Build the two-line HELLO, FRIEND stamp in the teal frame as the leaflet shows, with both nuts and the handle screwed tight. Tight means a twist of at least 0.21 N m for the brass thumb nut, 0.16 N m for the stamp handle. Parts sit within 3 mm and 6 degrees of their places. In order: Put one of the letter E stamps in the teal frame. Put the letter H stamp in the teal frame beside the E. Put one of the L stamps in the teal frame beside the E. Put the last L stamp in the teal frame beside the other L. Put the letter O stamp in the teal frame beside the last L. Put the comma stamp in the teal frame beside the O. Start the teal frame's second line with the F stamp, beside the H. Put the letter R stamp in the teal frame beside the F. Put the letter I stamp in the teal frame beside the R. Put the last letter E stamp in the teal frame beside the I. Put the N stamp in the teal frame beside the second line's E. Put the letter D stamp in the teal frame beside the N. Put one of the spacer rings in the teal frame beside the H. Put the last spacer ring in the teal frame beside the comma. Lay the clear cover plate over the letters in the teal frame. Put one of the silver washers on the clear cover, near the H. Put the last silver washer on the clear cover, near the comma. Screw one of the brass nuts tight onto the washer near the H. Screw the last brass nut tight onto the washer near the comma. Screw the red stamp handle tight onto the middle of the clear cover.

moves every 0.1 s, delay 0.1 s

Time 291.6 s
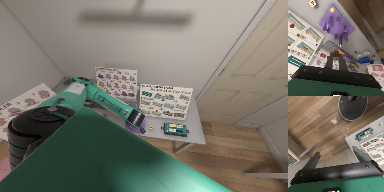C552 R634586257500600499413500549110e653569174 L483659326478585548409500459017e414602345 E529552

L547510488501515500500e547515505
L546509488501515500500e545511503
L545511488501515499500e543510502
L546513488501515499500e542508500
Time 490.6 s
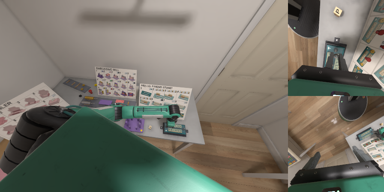C552 R634586256500600499413500549110e652569174 L549688321500600501514499599017e455637322 E529552

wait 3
L498499500
L497499501
hold
hold
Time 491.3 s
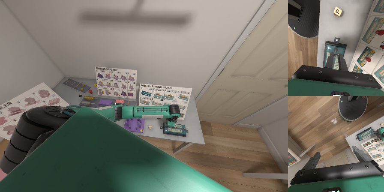C552 R634586256500600499413500549110e652569174 L549688322500600501514499599017e455637322 E529552

hold
L498501499
L498502499
L498504499
L497506499
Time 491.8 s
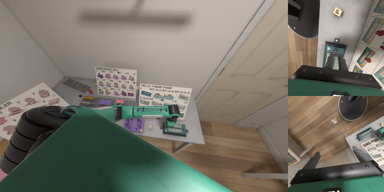C552 R634586256500600499413500549110e652569174 L549688322500600501514499599017e455637322 E529552

L497507499
L497506499
L498506499
L498506500
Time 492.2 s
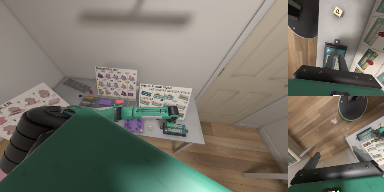C552 R634586256500600499413500549110e653569174 L548691321500600501514499599017e454637321 E529552

L499504500
L499502500
hold
hold
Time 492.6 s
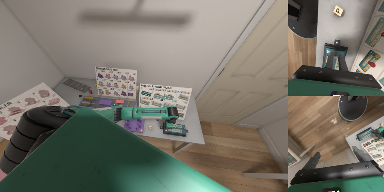C552 R634586256500600499413500549110e653569174 L548693321500600501514499599017e454638321 E529552

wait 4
L500499500
hold
L501500499
hold
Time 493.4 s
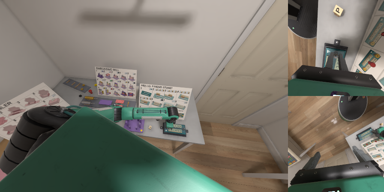C552 R634586256500600499413500549110e652569174 L548693321500600501514499599017e454638321 E529552

L499500500
hold
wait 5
L498499499
L498500499
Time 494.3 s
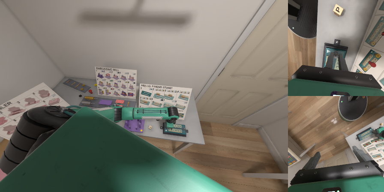C552 R634586256500600499413500549110e652569174 L548694321500600501514499599017e455638321 E529552

hold
L499500499
L499499499
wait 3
L499500499
hold
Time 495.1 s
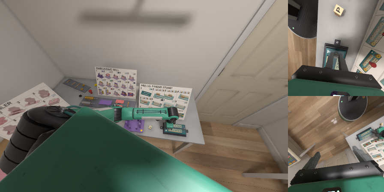C552 R634586256500600499413500549110e653569174 L548694321500600501514499599017e454638321 E529552

L499501499
hold
L499500500
L499500500
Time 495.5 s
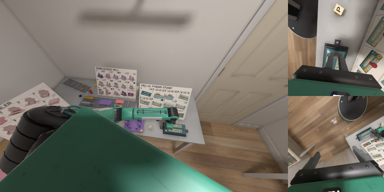C552 R634586256500600499413500549110e652569174 L548694321500600501514499599017e454638320 E529552

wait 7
L499500499
hold
L499501499
L499502499
L499502499
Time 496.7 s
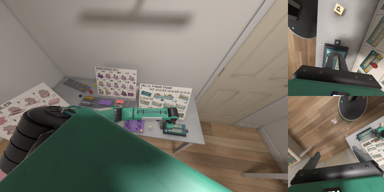C552 R634586256500600499413500549110e653569174 L548695321500600501514499599017e455638320 E529552

L499501499
L499501500
hold
hold
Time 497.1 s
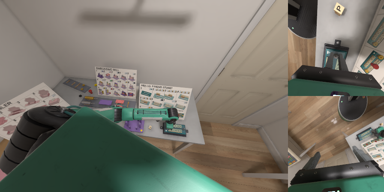C552 R634586256500600499413500549110e653569174 L548696321500600501514499599017e455638320 E529552

hold
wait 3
L499500499500500500515
L499500499500500500509
hold
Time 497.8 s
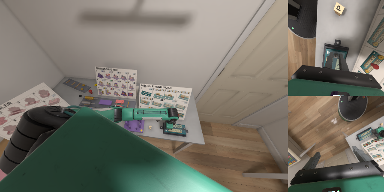C552 R634586256500600499413500549110e653569174 L549696321500600501514499599030e455638320 E529552

hold
hold
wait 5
L498492500
L498482500
